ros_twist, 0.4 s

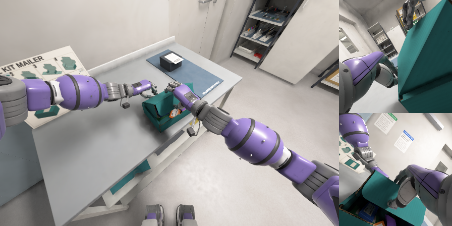R 487 -9 976, 54 41 -73, 58 45 68, 57, tips 15 11 124, 21 83 125, 4 83 125, -12 83 122. L 586 83 890, 23 -42 -88, -59 66 -47, 4, tips 15 -37 124, 21 -56 126, 4 -56 125, -12 -57 121. Base. Head 0 54. Camera 126 0 1373, 58 0 -81, 0 -100 0

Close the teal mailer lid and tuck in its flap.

right_twist: {linear: {x: -0.018, y: -0.014, z: -0.039}, angular: {x: 0.08, y: -0.11, z: 0.00}}
right_gripper: {position: 0.057}
right_thumb: {thumb_x: 0.000, thumb_y: 0.000, thumb_z: 0.000}
right_index: {index_x: 0.000, index_y: 0.000, index_z: 0.000}
right_middle: {middle_x: 0.000, middle_y: 0.000, middle_z: 0.000}
right_ring: {ring_x: 0.000, ring_y: 0.000, ring_z: 0.000}
left_twist: {linear: {x: 0.000, y: 0.000, z: 0.000}, angular: {x: 0.00, y: 0.00, z: 0.00}}
left_gripper: {position: 0.003}
left_thumb: {thumb_x: 0.000, thumb_y: 0.000, thumb_z: 0.000}
left_index: {index_x: 0.001, index_y: 0.003, index_z: 0.000}
left_middle: {middle_x: 0.000, middle_y: 0.000, middle_z: 0.000}
left_ring: {ring_x: 0.000, ring_y: 0.000, ring_z: 0.000}
cmd_vel: {linear: {x: 0.000, y: 0.000}, angular: {z: 0.000}}
head: {pan: 0.00, tilt: 0.00}
